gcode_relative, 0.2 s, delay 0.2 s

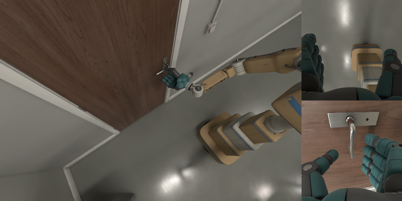R 422 -744 1030, 26 -95 -16, 0 17 -99, 62, tips 0 -47 181, 43 40 184, 14 40 184, -14 40 184, -43 40 184. L 653 241 995, 0 0 -100, 0 -100 0, 156, tips 0 97 180, 43 -93 183, 14 -93 183, -14 -93 183, -43 -93 183. Camera 826 -314 1934, -18 -33 -93, -83 56 -4

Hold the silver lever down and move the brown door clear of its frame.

T1 G91 G1 X9.1 Y-19.4 Z-3.4 A0.0 B0.0 C0.0 S25.1
T1 M100 (thumb) 0.0 7.6 0.1
T1 M100 (index) 0.0 -7.1 0.0
T1 M100 (middle) 0.0 -7.1 0.0
T1 M100 (ring) 0.0 -7.1 0.0
T1 M100 (little) 0.0 -7.1 0.0
